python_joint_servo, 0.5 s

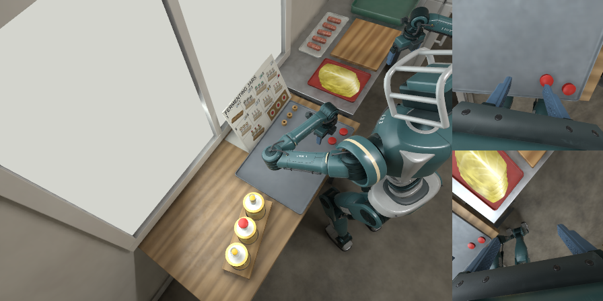R joints 100 73 -81 115 -79 105 -127, 379 -335 286, 0 0 -100, -17 -99 0, 110. L joints 65 41 -79 130 -108 98 103, 312 122 111, 0 0 -100, 28 -96 0, 60. Torso joints 394. Base. Camera -214 710 1400, 49 -11 -87, -49 -86 -16
right.servo_j([1.743, 1.278, -1.413, 2.011, -1.384, 1.837, -2.208])
right.gripper.move(0.110)
left.servo_j([1.127, 0.717, -1.380, 2.277, -1.892, 1.702, 1.793])
left.gripper.move(0.060)
torso.move(0.394)
base.move(0.000, 0.000, 0.000)

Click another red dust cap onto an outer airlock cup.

left.servo_j([1.049, 0.483, -1.488, 2.108, -2.048, 1.663, 1.857])
